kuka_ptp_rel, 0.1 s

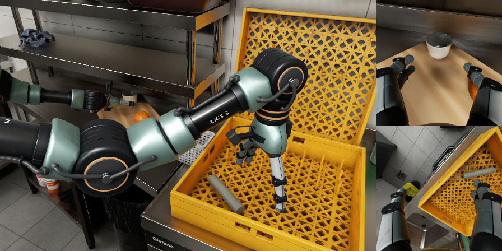R joints 57 0 58 0 -115 -90, 657 -236 1162, 0 0 -100, 0 100 0, 126, tips 0 -75 146, 12 74 147, -12 74 147. L joints -14 34 88 147 51 -2, 452 612 958, 51 73 -46, 82 -57 0, 98, tips 0 58 145, 12 -57 146, -12 -57 146. Torso joints 891. Camera 371 -637 1584, 26 81 -53, 95 -31 0

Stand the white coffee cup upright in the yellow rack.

L: PTP_REL {A1 0.69, A2 0.26, A3 -0.80, A4 0.61, A5 -0.37, A6 -0.25}
